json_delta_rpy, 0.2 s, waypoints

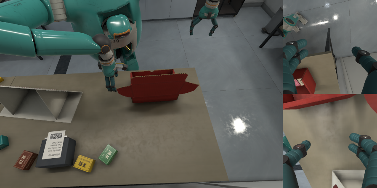R 304 -145 919, 0 1 -100, 81 -59 0, 76, tips 0 -48 146, 12 46 147, -12 46 147. L 308 426 972, 0 0 -100, 70 72 0, 88, tips 0 53 145, 12 -52 147, -12 -52 147. Base. Camera 742 -234 1491, -45 25 -86, 53 85 -4

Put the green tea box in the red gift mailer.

{"right": {"position": {"x": 5.0, "y": -38.5, "z": 1.0}, "rotation": {"roll": -0.2, "pitch": 0.0, "yaw": -3.1}, "grip": 0.63, "thumb": {"thumb_x": 0.0, "thumb_y": -1.0, "thumb_z": 0.0}, "index": {"index_x": 0.0, "index_y": 1.3, "index_z": 0.0}, "middle": {"middle_x": 0.0, "middle_y": 1.8, "middle_z": 0.0}}, "left": {"position": {"x": 0.0, "y": -0.3, "z": 0.2}, "rotation": {"roll": 0.1, "pitch": 0.0, "yaw": 0.0}, "thumb": {"thumb_x": 0.0, "thumb_y": -0.2, "thumb_z": 0.0}, "index": {"index_x": 0.0, "index_y": -0.4, "index_z": 0.0}, "middle": {"middle_x": 0.0, "middle_y": -0.4, "middle_z": 0.0}}, "base": {"forward": -0.1, "left": 0.2, "turn_left": 0.0}}
